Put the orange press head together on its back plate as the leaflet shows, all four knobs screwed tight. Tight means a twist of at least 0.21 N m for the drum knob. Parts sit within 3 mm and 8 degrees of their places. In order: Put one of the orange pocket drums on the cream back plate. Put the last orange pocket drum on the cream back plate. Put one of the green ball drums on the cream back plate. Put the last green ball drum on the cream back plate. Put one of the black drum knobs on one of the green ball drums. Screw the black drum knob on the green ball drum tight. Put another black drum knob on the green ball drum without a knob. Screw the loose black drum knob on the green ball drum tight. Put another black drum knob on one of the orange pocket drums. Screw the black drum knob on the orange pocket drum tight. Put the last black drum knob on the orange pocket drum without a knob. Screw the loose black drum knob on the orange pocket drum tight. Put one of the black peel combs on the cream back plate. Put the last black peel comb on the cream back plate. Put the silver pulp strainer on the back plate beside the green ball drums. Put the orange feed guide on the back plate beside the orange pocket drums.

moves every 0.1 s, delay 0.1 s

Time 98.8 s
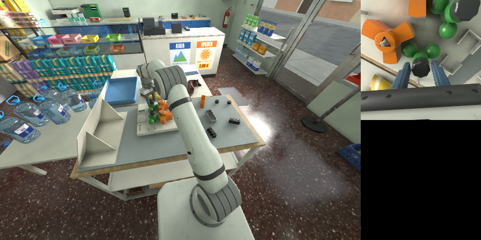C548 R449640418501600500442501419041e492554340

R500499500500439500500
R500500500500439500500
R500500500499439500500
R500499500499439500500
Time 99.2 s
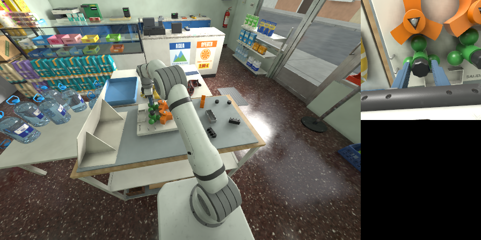C548 R449640418501600501526501403041e492553340

R500499500500439500500
R500500500500439500500
R500500499499439500500
R500500500499440500500
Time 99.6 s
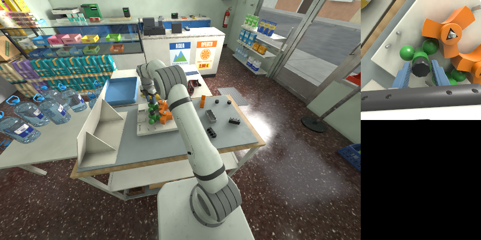C548 R449639418501600501591500460041e492553340

R500500500500440500500
R500500500500439500500
R500500500500439500500
R500500500499439500500
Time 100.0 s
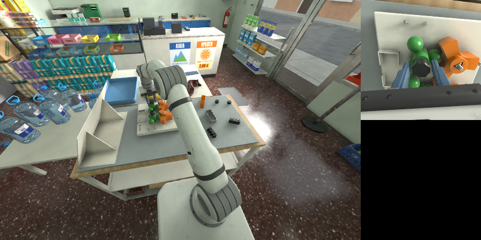C548 R449640418501600501589499545041e492553340

R501499500499439500500
R500499500500439500500
R500500499500439500500
R500500499500439500500
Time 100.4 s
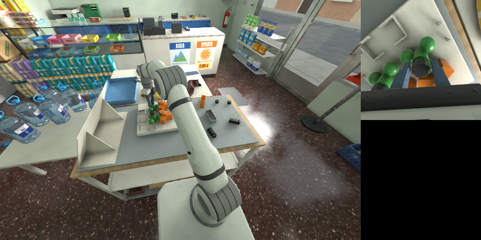C548 R449639419500600501521499598041e492554340

R500500500500440500500
R500499500500440500500
R500500500500439500500
R500500500500439500500
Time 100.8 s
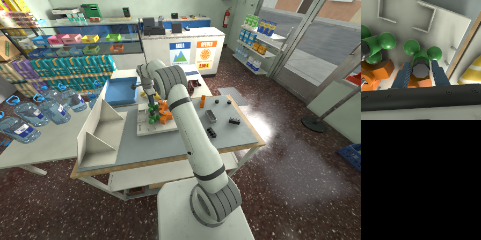C548 R449640418501600501437500578041e492554340

R500500500500445500500
R500499500500460500500
R500499500500476500477
R501500500500489500500
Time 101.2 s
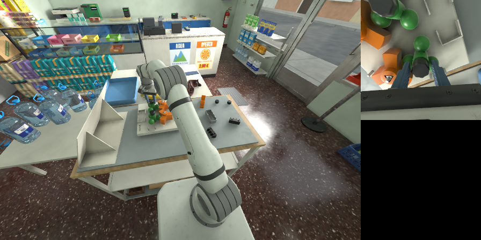C548 R449640418501600501401500513041e492553340

hold
hold
hold
hold
R500500499500509500500
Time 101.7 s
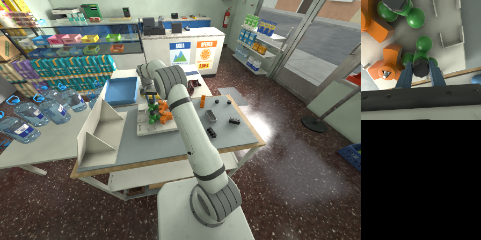C548 R449640418501600501400501503031e492553340

R500500499500532500500
R500500499500552500500
R500500500500560500500
R500500500500561500500
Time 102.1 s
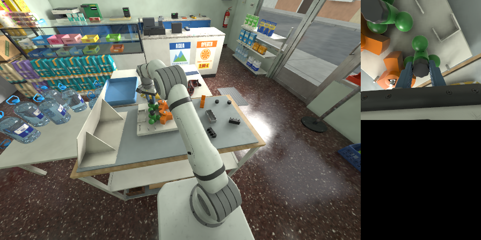C548 R449640418501600501410500543031e492553340

R500500500501561500500
R500500500501561500500
R500500500501561500500
R500500500501561500500
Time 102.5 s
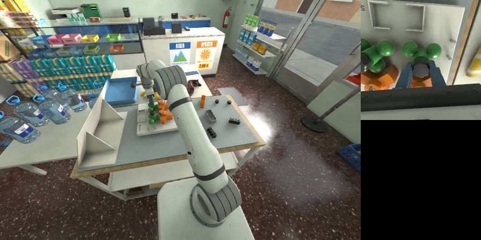C548 R449640418501600501477500597031e492554340

R500500500501561500500
R500500500501561500500
R500500500501561500500
R500500500501561499500
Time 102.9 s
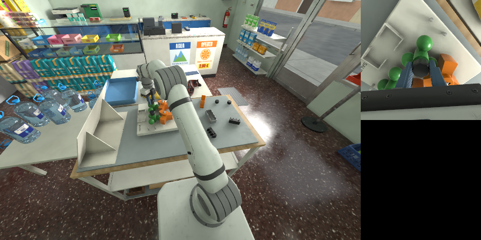C548 R449640418500600500561500579031e492554340

R500500500501561499500
R500500500501561499500
R500500500501561499500
R500500500501560499500
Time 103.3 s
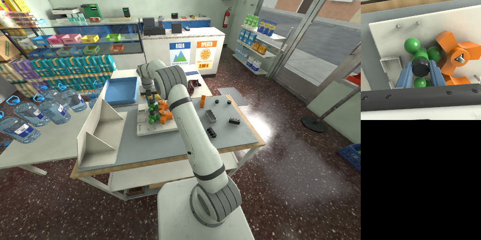C548 R449640418500600500600500502031e492554340

R500500499501560499500
R500500499500561499500
R500500499500561499500
R500500499500561499500
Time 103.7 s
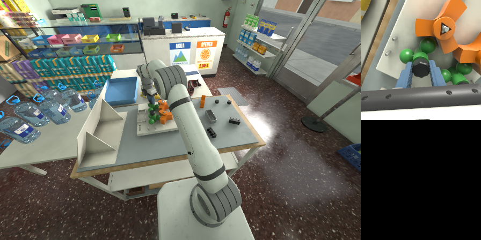C548 R449640418500600501565501424031e492553340

R500500499500561500500
R499500499500553500500
R499500499500532500500
R499500500500513500500
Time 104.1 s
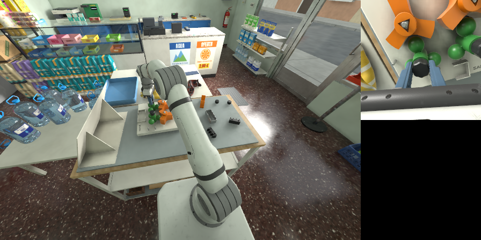C548 R449640418501600501486501401031e492554340

hold
hold
R499500499500500500514
R499500499500500500510
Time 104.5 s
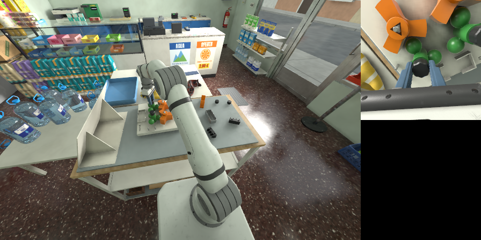C548 R449640418501600501475501403031e491554340

hold
hold
R501500501500498500500
R501500500500480500500
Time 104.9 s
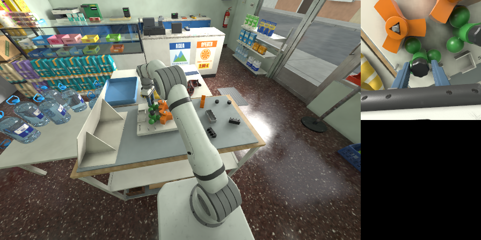C548 R449640418501600501474501403041e491554340

R500500500500456500500
R500499500500442500500
R500499500499439500500
R500500500499439500500
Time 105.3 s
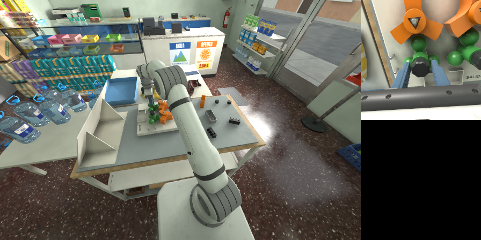C548 R449640418501600501527501404041e492554340

R500500500500440500500
R500500500500440500500
R500499499499439500500
R500500500499439500500
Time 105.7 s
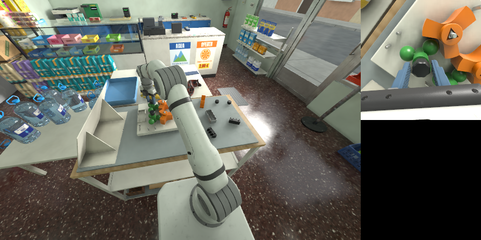C548 R449640418501600501591500460041e492554340

R500500500500439500500
R501500500500439500500
R500499499499439500500
R500499500499439500500
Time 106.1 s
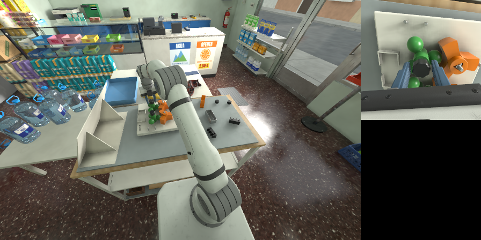C548 R449640418501600501589499546041e492554340

R500500500500439500500
R501500500500439500500
R500500500500440500500
R500500500500443500500
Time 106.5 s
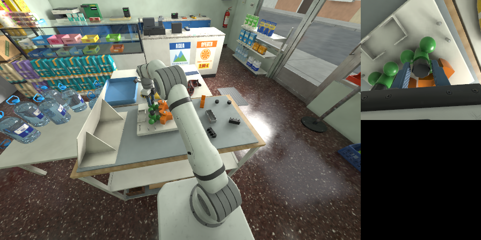C548 R449640418501600501520499598041e492554340

R500500499500448500477
R500499499500466500500
R500499500500486500500
hold
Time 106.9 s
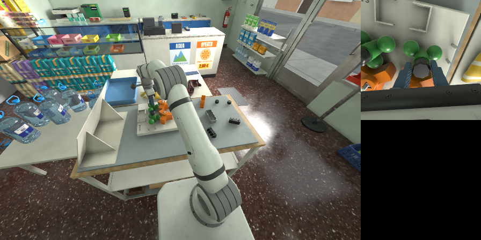C548 R449640418500600501452499587033e492553340

R500499500500502500500
R500500500500520500500
R500500500500543500500
R500500500500557500500
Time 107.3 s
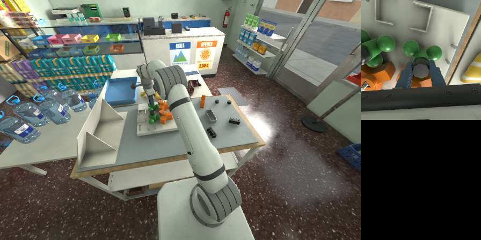C548 R449640418500600501459499591031e492554340

R500500500500561500500
R500500499500561500500
R500500499501561500500
R500500499501561500500
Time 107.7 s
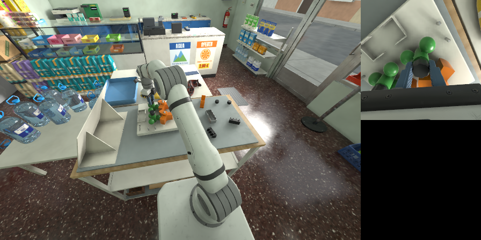C548 R449640418500600501542499591031e492554340

R500500499500561499500
R500500499500561499500
R500500499501561499500
R500500499501561499500
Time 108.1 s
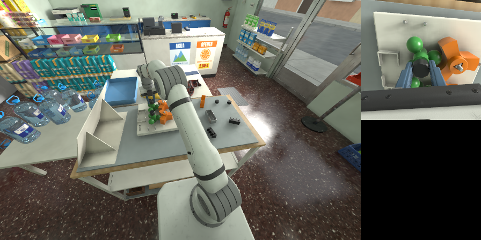C548 R449640418500600500597500524031e492554340

R500500499500561499500
R500500499500561500500
R499500499500561500500
R499500499500561500500
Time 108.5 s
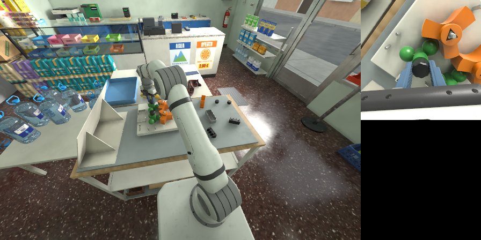C548 R449640418500600501580500440031e492554340

R499500499500560500500
R499500499501557500500
R499500499501552500500
R499500500500534500500
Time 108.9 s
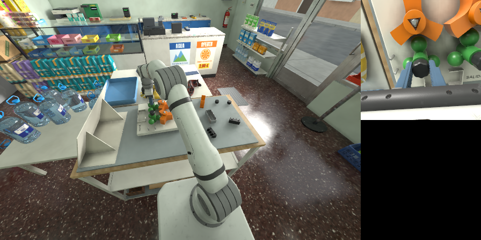C548 R449640418500600500505500400031e492554340

R499500500500514500500
hold
hold
R499500500501513499500
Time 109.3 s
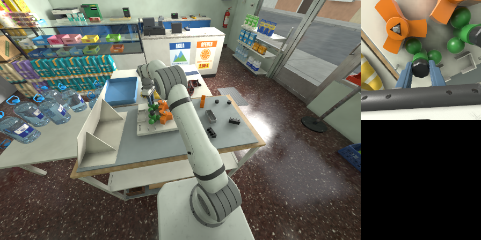C548 R449640418500600500475500403031e492554340

R499500500501524499500
R499500500501519500500
hold
hold
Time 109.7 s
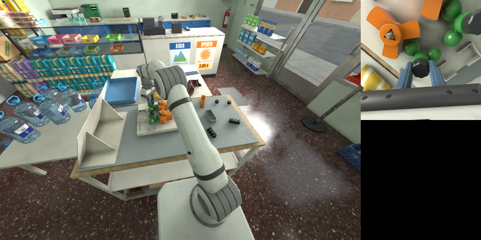C548 R449640418501600500453501412031e492554340

hold
R499500500501513500500
R499500500501525500500
R499500500501519500500
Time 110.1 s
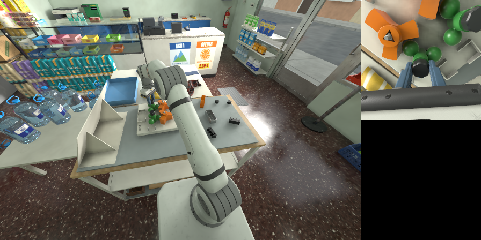C548 R449640418500600500446501416031e492554340

R499499500500507500500
hold
hold
R499499500501500500514
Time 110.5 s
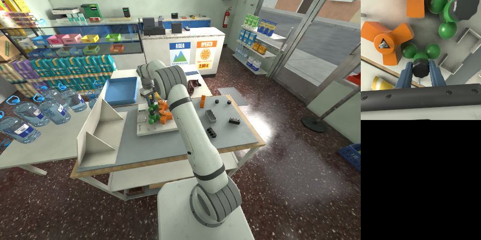C548 R449640418500600500432500426031e492554340

R499499500501500500510
hold
hold
hold
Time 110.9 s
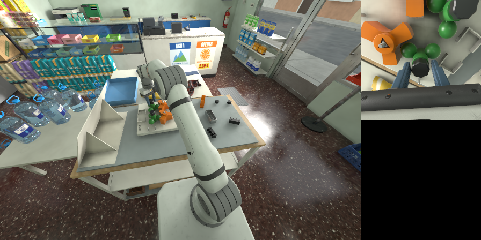C548 R449640418500600501432501426041e492554340

hold
R500500500500496500500
R500500500499475500500
R501500500499454499500
R501500500500447500500
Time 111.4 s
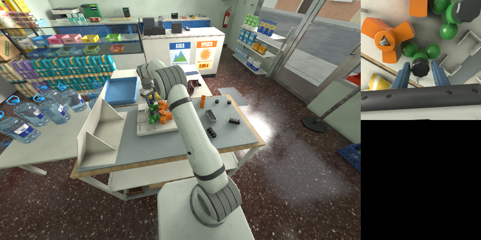C548 R449640418500600501444501417041e492554340

R500500499500453500477
R500500500500472500500
R500500500500490500500
hold
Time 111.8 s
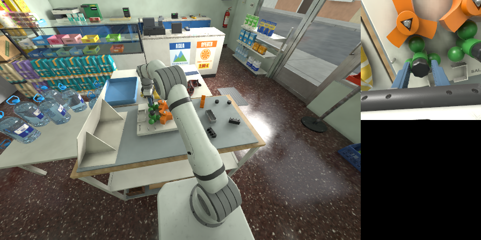C548 R449640418501600501503501400037e491554340

hold
hold
R500499499500502500500
R500499499500513500500
R500499499500524500500
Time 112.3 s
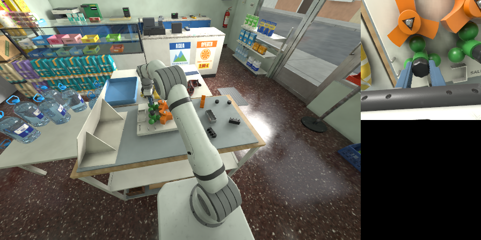C548 R449640418501600501503501400031e492554340

R500499499500519500500
R500499499500508500500
hold
hold
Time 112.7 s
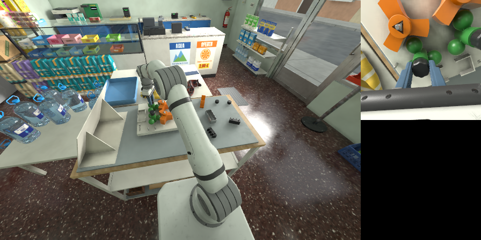C548 R449640418501600501480501402031e492554340

R500499499500500500515
R500499499500500500510
hold
hold
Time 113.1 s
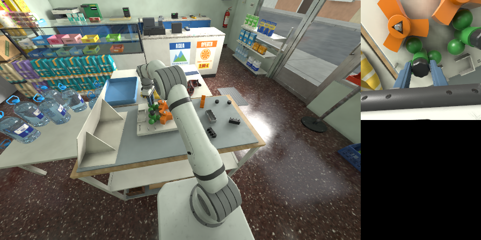C548 R449640418501600501480501402040e491554340

R500500500500496500500
R500500500500475500500
R500500500500453500500
R500500500499442500500
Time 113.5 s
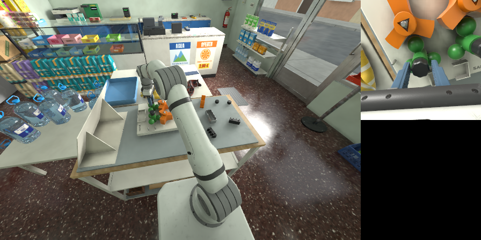C548 R449640418501600501504501400041e492554340

R501500500499439500500
R501500500500439500500
R500499500500439500500
R500499500499439500500
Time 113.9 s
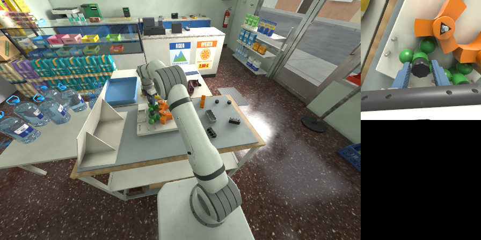C548 R449640418501600501580500440041e492554340

R500500500499439500500
R500500500499439500500
R500499499500439500500
R500500500500439500500
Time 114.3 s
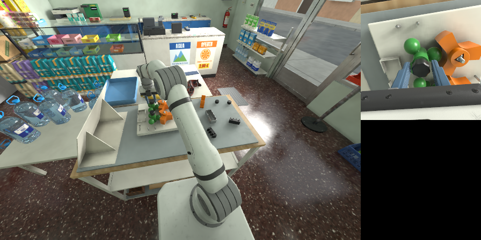C548 R449640418501600501597499524041e492554340

R500500500500440500500
R500500500499440500500
R500500499499439500500
R500500500500439500500
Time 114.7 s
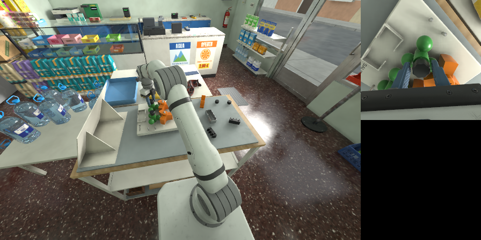C548 R449640418501600500543499591041e492554340

R500499500500439500500
R500499500500439500500
R500500500500439500500
R500500500500439500500
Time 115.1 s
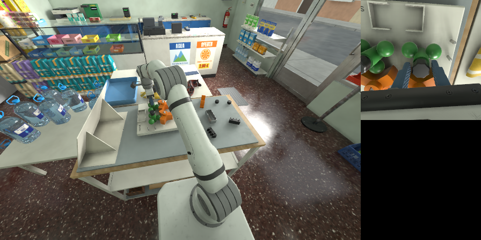C548 R449640418501600501456500590041e492554340

R500499500499441500500
R500499500499450500500
R501500500500461500477
R501500499500478500500
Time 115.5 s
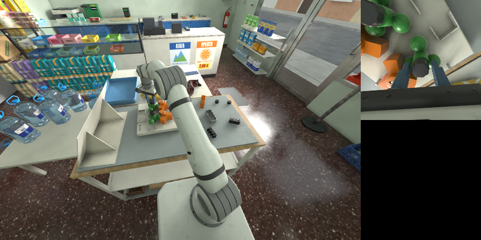C548 R449640418501600500405501532041e491554340

R500500499500492500500
hold
hold
hold
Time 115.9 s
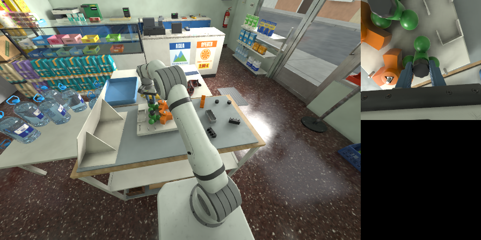C548 R449640418501600500402501520031e491554340

R500500500500504500500
R500500500501525500500
R500500500501547500500
R500500500501558500500
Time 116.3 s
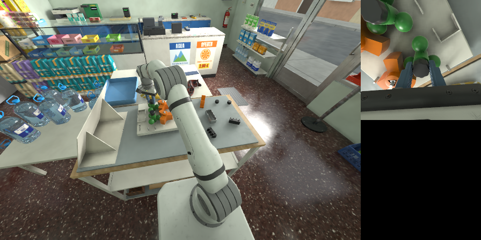C548 R449640418501600501409500543031e492554340

R500500500500561500500
R500500500500561500500
R500500500501561500500
R500500500501561500500
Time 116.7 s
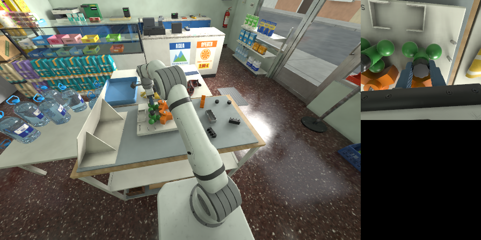C548 R449640418501600500475500597031e491554340

R500500500501561500500
R500500500501561500500
R500500499501561500500
R500500499501561500500
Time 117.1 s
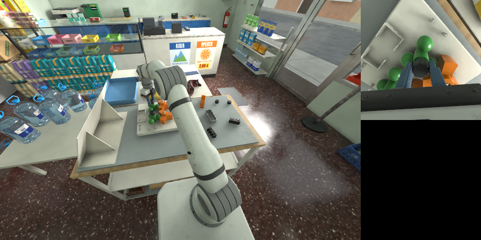C548 R449640418500600500560500580031e491554340

R500500499501561499500
R500500499501561499500
R500500499501561499500
R500500499501561499500
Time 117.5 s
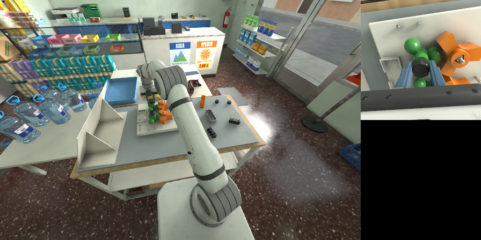C548 R449640418500600500600500504031e492554340

R500500499501561499500
R500500499500561499500
R499500499500561500500
R500500499500562500500
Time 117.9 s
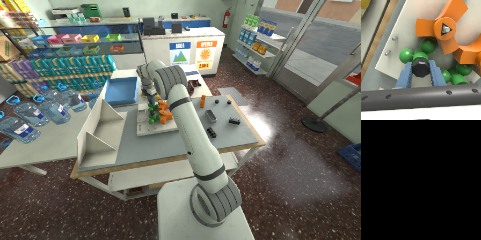C548 R449640418501600501567500426032e492554340

R500500500500560500500
R500500500500546500500
R501500500501531500500
R500500500500524500500
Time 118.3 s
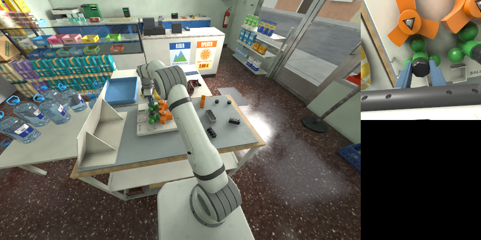C548 R449640418501600501500501400032e491554340

R500500499500522500500
R499500499500521500500
R500500500500523500500
R501500499500532500500
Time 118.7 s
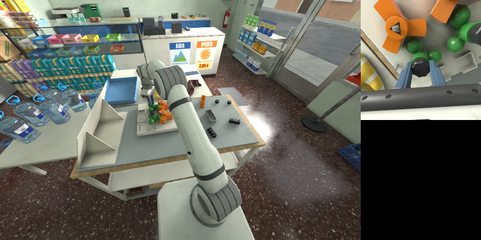C548 R449640418501600500470501405032e492554340

R501500499501538500500
R500500499500528500500
R500500499
hold
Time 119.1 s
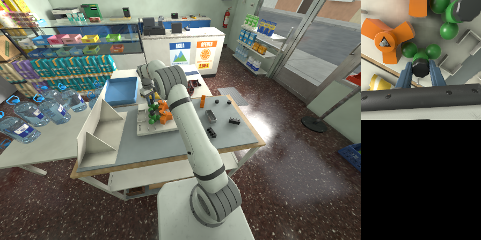C548 R449640418500600500435501424031e492554340

hold
R500500499500501500514
R500500499500501500510
hold
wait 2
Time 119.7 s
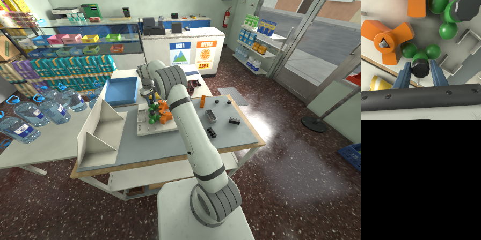C548 R449640418500600500434501425041e492554340

hold
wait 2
R502484501500499500500
R508471502500495499510
R529471505500486498500
